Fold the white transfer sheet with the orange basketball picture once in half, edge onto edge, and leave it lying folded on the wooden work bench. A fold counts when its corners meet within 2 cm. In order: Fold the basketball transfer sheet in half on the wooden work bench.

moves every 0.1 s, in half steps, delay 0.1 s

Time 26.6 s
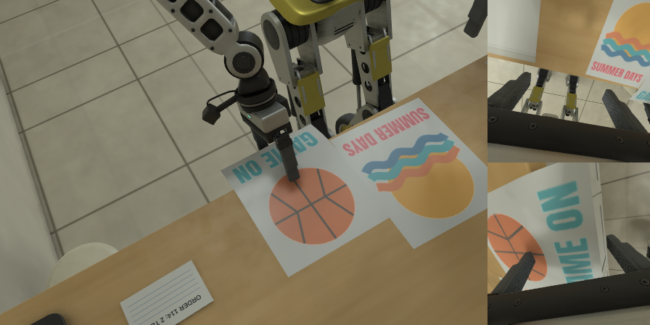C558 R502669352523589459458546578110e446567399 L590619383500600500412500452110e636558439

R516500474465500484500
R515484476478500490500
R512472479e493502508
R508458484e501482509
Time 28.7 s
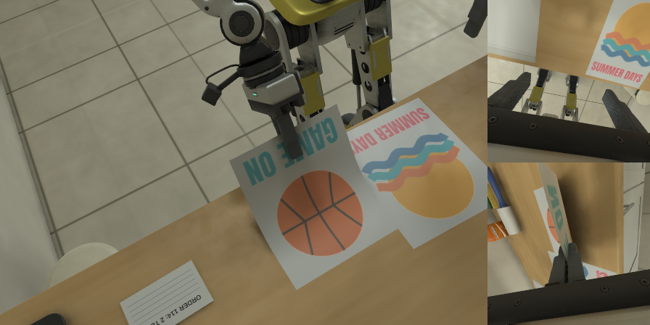C558 R508644341530577444463564567002e446560409 L590619383500600500412500452110e636558439

R497458501508500503500
R500448500507500505500e588400522
R501452496507500505500e568430524
R501458496505502504500e519476524
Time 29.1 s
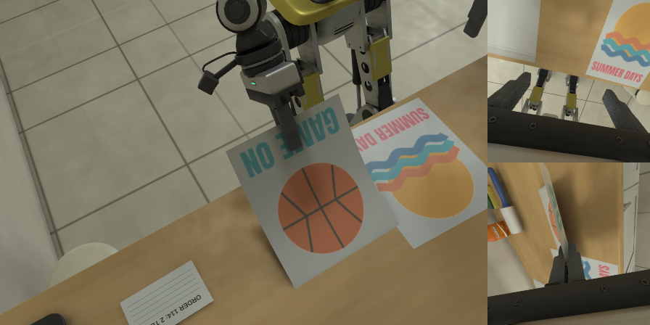C558 R508636341529580447462561570002e457545412 L590619383500600500412500452110e636558439

R501460498506500502500e473512522
R499460502508500503500e455530518
R499462502509500503500e458534511
R501450498511500506500e461536503
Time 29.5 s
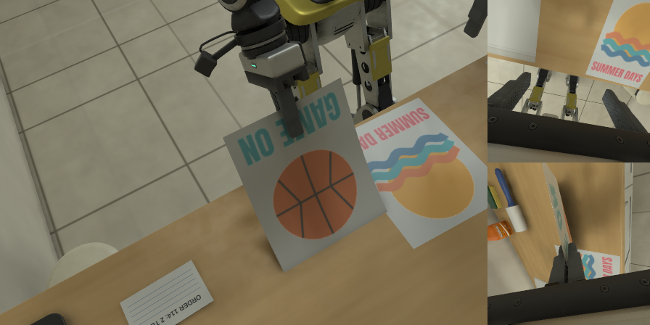C558 R508627341527582450461557573002e455545417 L590619383500600500412500452110e636558439

R499436497513500507500e471530498
R498444499511500506500e488514498
R500466500507500505500e499502496
R500486500
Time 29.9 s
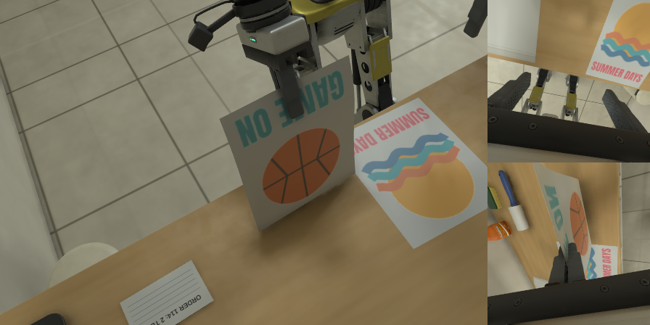C558 R508616341523587457459549577002e449550418 L590619383500600500412500452110e636558439

R500496500502500501500
hold
hold
hold
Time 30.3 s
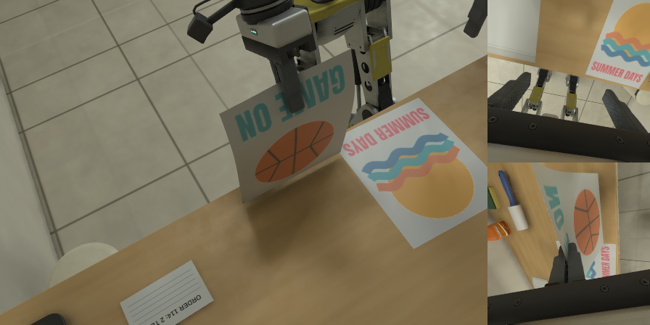C558 R508614341522588459458547578002e449550417 L590619383500600500412500452110e636558439

R512514477
R525526452
R535536438498500499500
R536540434491500495500
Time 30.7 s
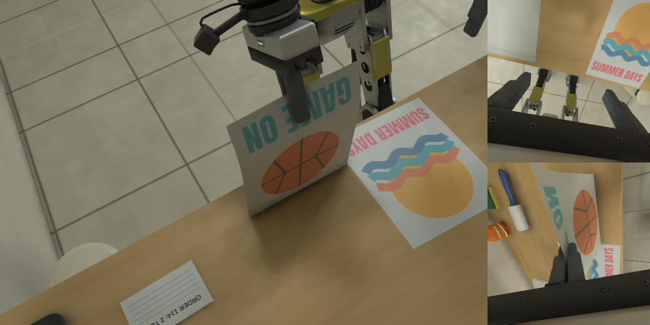C558 R510616336522588459458547578002e452550411 L590619383500600500412500452110e636558439

R533548437484502490500
R528556444479502488500
R522556461479500488500e533498467
R515554476481500489500e524502473
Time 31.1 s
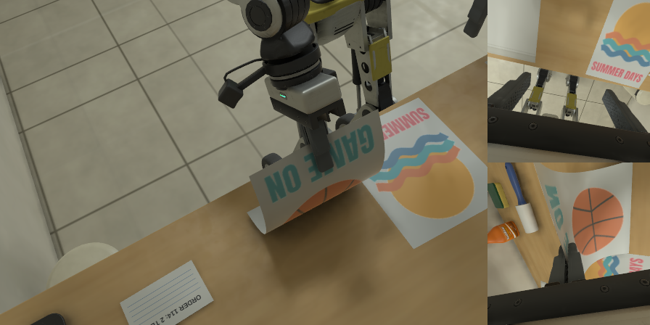C558 R517627322526583450461556573002e459551399 L590619383500600500412500452110e636558439

R510552484484498490500e506522470
R511558487488498492500e466568465
R512566483487500493500e442608460
R506552483487500493500e455594471
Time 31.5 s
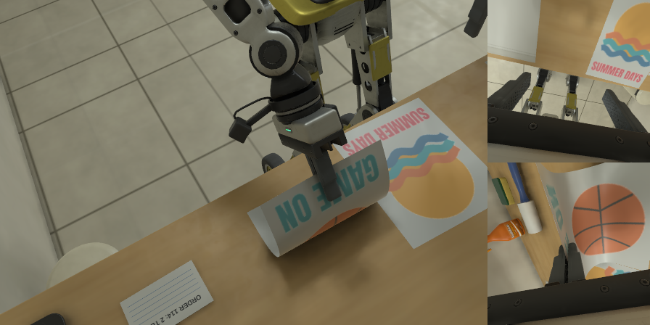C558 R520639318532575442465566566002e460557392 L590619383500600500412500452110e636558439

R501522490e478546490
R501502498498500499500
hold
hold
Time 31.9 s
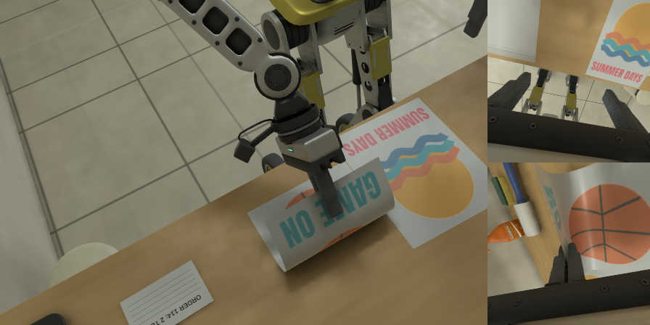C558 R521646316534571438467571562002e454569388 L590619383500600500412500452110e636558439

R493522514
R485544531
R479544535
R479530535
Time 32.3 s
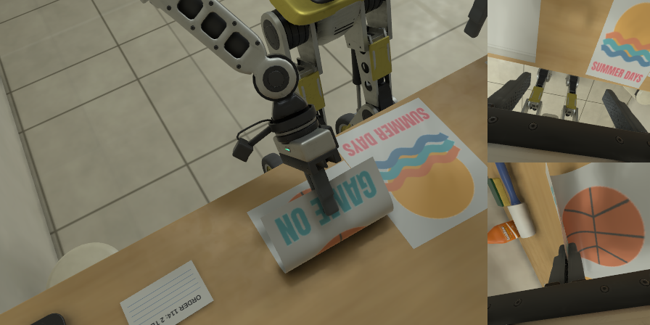C558 R519650319533571438467571563002e450575389 L590619383500600500412500452110e636558439

R480516538
R483510536
R486508527
R490506516502500501510
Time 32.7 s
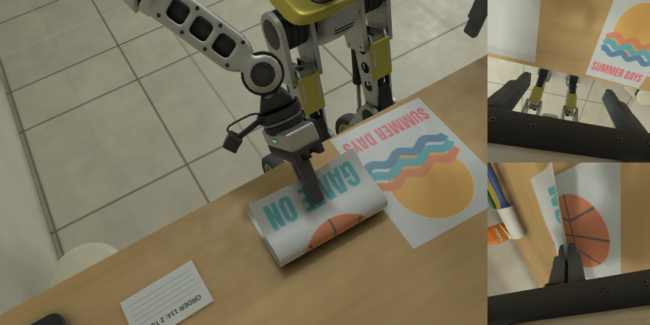C558 R515655327534571438467571562002e444580395 L590619383500600500412500452110e636558439

R492506510509500505508
R493508508518500510516
R492512512526500516500e561420473
R492512516532500518539e592396469
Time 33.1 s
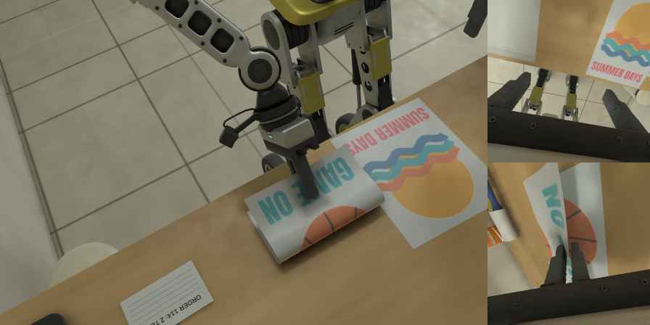C558 R513656330531576442464565567009e446575394 L590619383500600500412500452110e636558439

R493510519532500518500e605398471
R492506516528500516518e581434480
R490506518528502516500e536480487
R488510521533502516500e505510487
